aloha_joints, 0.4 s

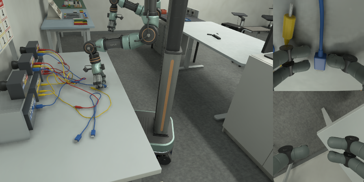R joints -14 12 124 12 -105 -75, 350 -272 168, 8 1 -100, 14 99 2, 24, tips 0 -21 129, 12 20 130, -12 20 131. L joints -10 7 89 -1 -93 87, 292 317 2, -25 15 -96, -8 -99 -13, 21, tips 0 20 129, 12 -19 131, -12 -19 131. Torso joints 887. Base. Camera 33 1250 580, 5 -85 -53, -99 -9 5
[-0.171, 0.125, 1.546, -0.023, -1.627, 1.513, 0.17, 0.000, 0.020, 0.129, 0.012, -0.019, 0.131, -0.012, -0.019, 0.131, -0.242, 0.212, 2.163, 0.214, -1.826, -1.310, 0.19, 0.000, -0.021, 0.129, 0.012, 0.020, 0.130, -0.012, 0.020, 0.131, 0.887, 0.000, 0.000, 0.000]

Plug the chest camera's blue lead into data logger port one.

[-0.173, 0.124, 1.547, -0.025, -1.623, 1.513, 0.13, 0.000, 0.015, 0.130, 0.012, -0.014, 0.131, -0.012, -0.014, 0.131, -0.242, 0.212, 2.163, 0.214, -1.826, -1.310, 0.19, 0.000, -0.022, 0.129, 0.012, 0.020, 0.130, -0.012, 0.021, 0.131, 0.887, 0.000, 0.000, 0.000]
